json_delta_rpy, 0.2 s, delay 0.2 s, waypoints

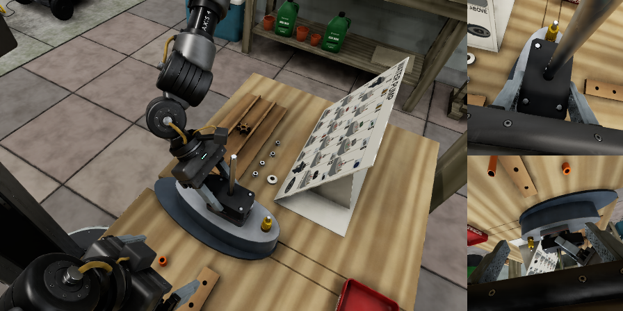R 466 -7 992, 17 56 -81, -96 29 0, 110. L 499 188 927, 64 -12 -75, -18 -98 0, 58. Base. Camera 602 -128 1468, -18 61 -77, 94 34 5

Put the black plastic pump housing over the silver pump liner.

{"right": {"position": {"x": -0.7, "y": 0.7, "z": 0.6}, "rotation": {"roll": -0.1, "pitch": -0.1, "yaw": 0.1}}, "left": {"position": {"x": 0.0, "y": 0.0, "z": -6.0}, "rotation": {"roll": 0.1, "pitch": 0.0, "yaw": -0.1}, "grip": 0.43}}
